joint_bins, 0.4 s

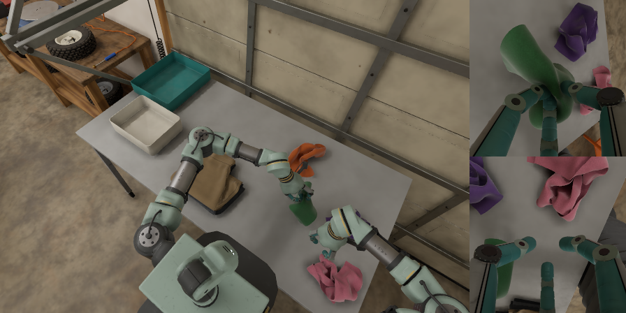R joints 112 47 -105 124 -108 100 64, 401 -207 1000, 0 1 -100, -94 35 0, 35, tips 0 -26 147, 22 13 146, -22 12 146. L joints 95 22 -95 99 -106 63 -13, 528 -55 978, 16 -50 -85, 25 -81 53, 8, tips 0 27 146, 6 1 147, -3 2 147. Torso joints 349. Base. Camera 1 -114 1959, 45 33 -83, 59 -81 0

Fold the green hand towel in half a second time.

128 128 128 128 128 128 128 65 128 128 128 128 128 128 128 128 128 133 127 124 135 92 136 198 33 128 128 128 128 128 128 128 128 128 128 128 128 128
